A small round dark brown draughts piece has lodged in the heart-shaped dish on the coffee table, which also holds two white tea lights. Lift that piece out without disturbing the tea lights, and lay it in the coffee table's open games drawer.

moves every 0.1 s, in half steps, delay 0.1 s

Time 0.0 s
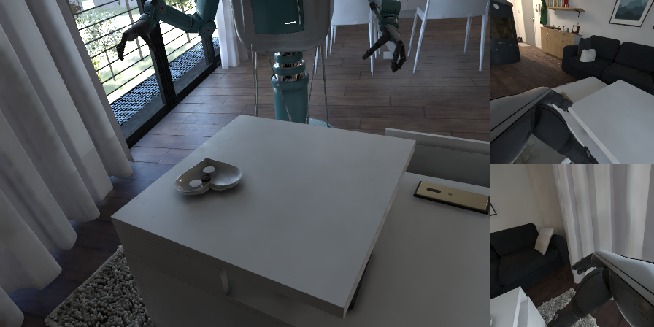C532 R388583585521561424403502475096t515488623i521606624m504606625e438585684 L600610561436567462439486578096t515512623i521394624m504394625e615561670

hold
Rm500498500
Ri498500500m500481499
Ri496500500m500456485
Ri495500500m501445462
Rm502459456
Ri498500500
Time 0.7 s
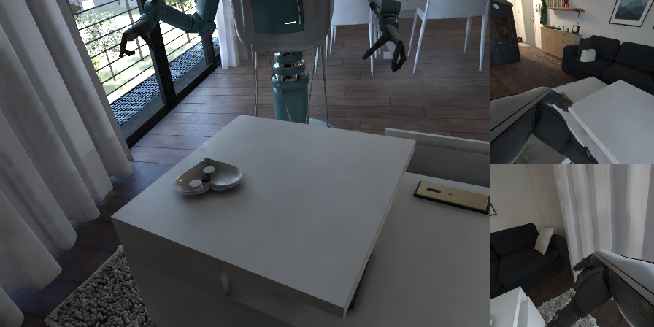C532 R388583585521561424403502475074t515488623i516605624m505548591e438585684 L600610561436567462439486578096t515512623i521394624m504394625e615561670

hold
Rm501498493
Rm500500495
Lm500502500
Li498500500m500519499
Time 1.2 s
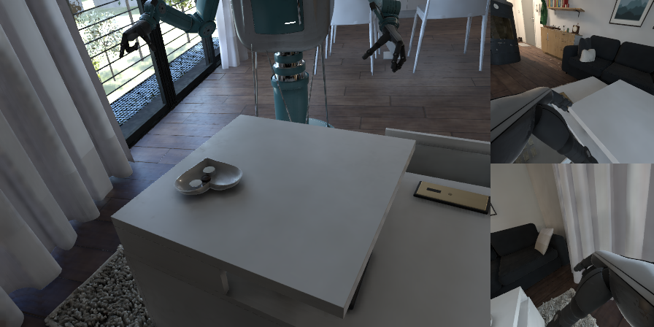C532 R388583585521561424403502475072t515488623i516605624m506543575e438585684 L600610561436567462439486578096t515512623i521394624m504394625e615561670

Li496500500m500544485
Li495500500m501555462
Lm502541456
Li498500500
Lm501504487
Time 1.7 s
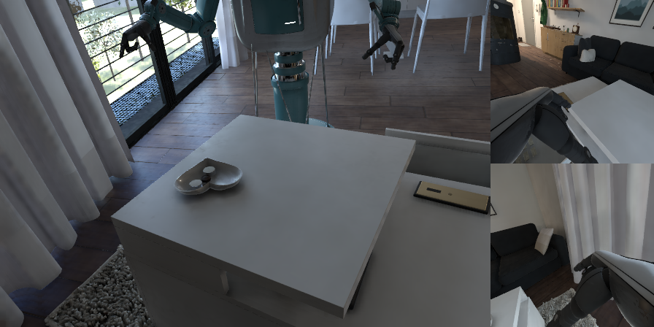C532 R388583585521561424403502475072t515488623i516605624m506544575e438585684 L600610561436567462439486578072t515512623i516396624m506456582e615561670

Lm501502493
Lm500500495
R500504500 L500504500
R500514500e503514497 L500512500e499508497
R500526500e504528495 L500524500e499516497
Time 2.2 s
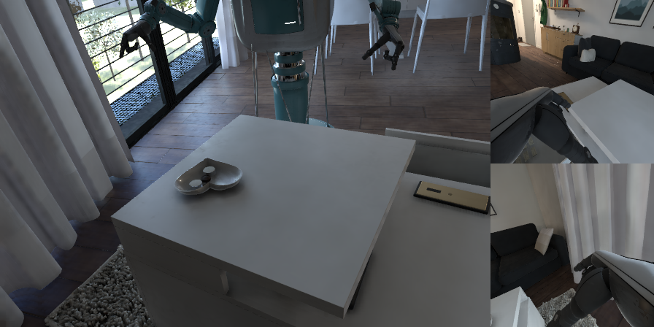C532 R388585585521561424403502475072t515488623i516605624m506544575e438586683 L600611561436567462439486578072t515512623i516395624m506456575e615562670

R501538498e504538493 L500536500e499522496
R499546497502500501500e506542494 L500546500e500524494
R500554500e510542495 L500554500502500501500e499526491
R500552500e509540497 L500552500e501526490
R500548500e507538498 L500548500e501522490
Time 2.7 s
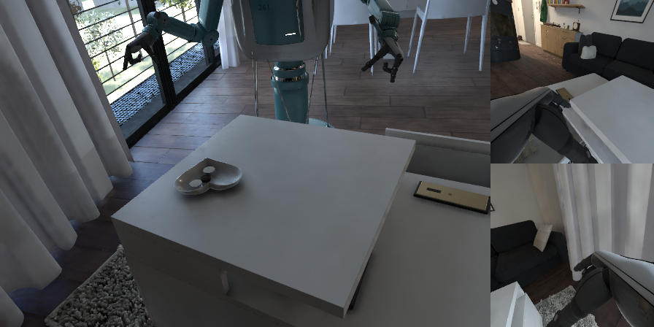C532 R388597585521562425403502475072t515488623i516605624m506544575e441597682 L600624561436567463440485578072t515512623i516395624m506456574e615568668

R500542500e503536499 L500542500e502518492
R500544500e504538499 L500544500e503518490
R500546500501500498500e505538497 L500544500e503518490
R500540500e503536499 L500540500e503516490
R500538500e503534499 L500538500e504514489
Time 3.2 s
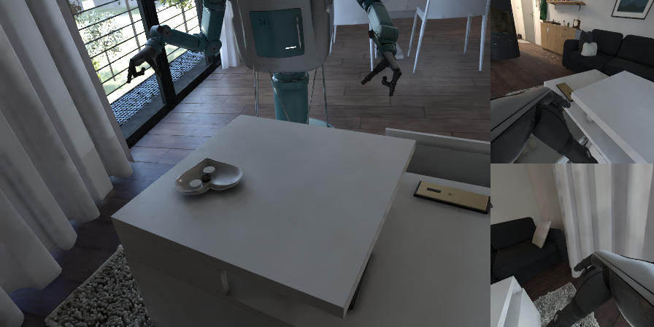C532 R388609585522562425403503475072t515488623i516605624m506544575e442607682 L600635561436567463440485578072t515512623i516395624m506456574e616573666

R500540500e506534500 L500542500e506514487
R500540500e506532500 L500542500e507512485
R500540500e506532502 L500538500e507510485
R500540500e506532502 L500538500e510508482
R500540500e506532500 L500540500e510508480
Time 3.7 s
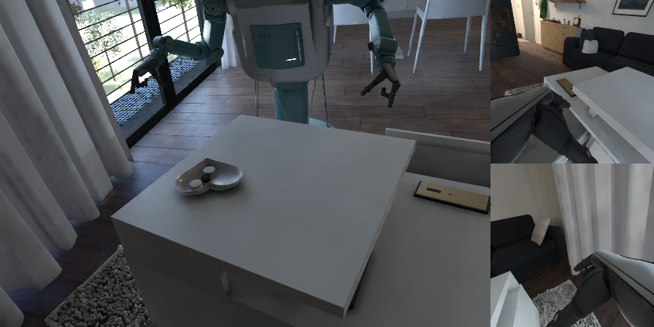C532 R388620585522562425403503475072t515488623i516605624m506544575e443616682 L600646561436567463440485578072t515512623i516395624m506456574e618576662

R500538500e508530502 L500542500e511508478
R500538500497500501500e506528502 L500538500e514506477
R500530500e503526503 L500530500498500499500e514498475
R499518502e499520502 L498520499e514494477
hold
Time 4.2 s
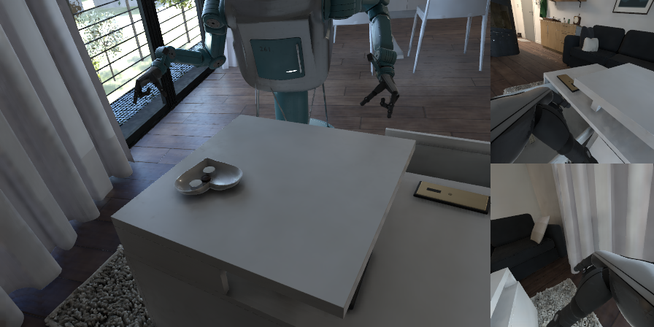C532 R388628585521562424403502475072t515488623i516605624m506544575e444623682 L600655561436567462439486578072t515512623i516395624m506456574e621577655

hold
hold
hold
hold
R501510477502500501500t500503501i500498501
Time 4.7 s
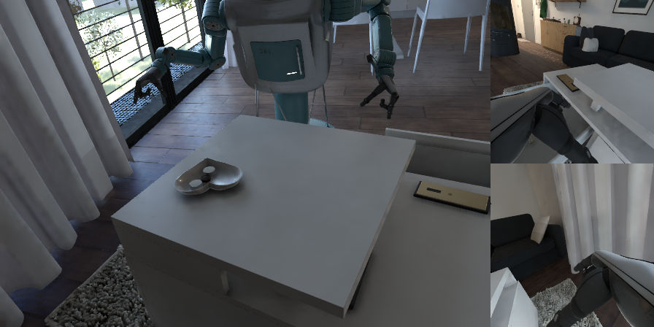C532 R388628585521561424403502475072t515488623i516605624m506544575e444623682 L600655561436567462440486578072t515512623i516395624m506456574e621577655

R504520453506500502500t500508501i499492501
R512524430512500502500t500511501i500489501
R523524415514502502500t500512500i500488500
R535522402515502505500t500510498i500487492
R547516399515500505500t500510491i500487485
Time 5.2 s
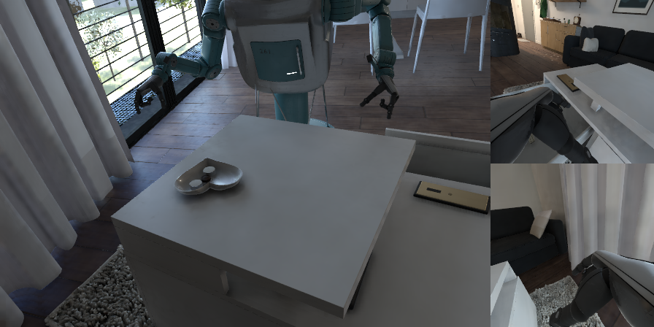C532 R393635566519569430403503476049t515502624i515589624m506544575e437632666 L600655561436567462439486578072t515512623i516395624m506456574e621577655

R558506405515500505500t501513483i501488484
R566502410515502505500i501491490
R573498414518502504500t500510490i500497496
R577496417520500504500t499504496i500498499
R570500413517500505500t500504499i500499500
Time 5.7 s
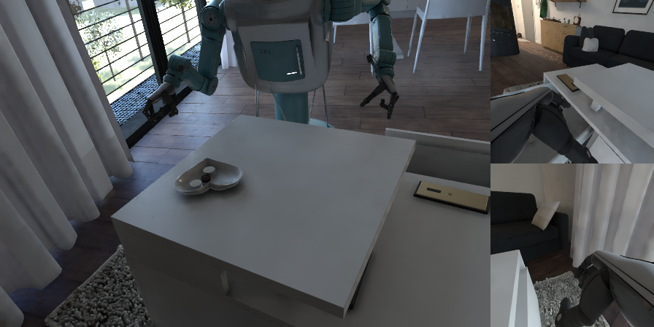C532 R411636543515580442403502477026t516518607i516576608m506544575e435640636 L600655561436567462439486578072t515512623i516395624m506456574e621577655

R559506406518500504500t500501500i501496499m500500499
R557510401518500504500i500499500e510488382
R557508399518500504500t500501499i500498499e496474387
R557508401517500505500t500501500i500501501e490462392
R556506402517500505500i500501500m500500501e500454395
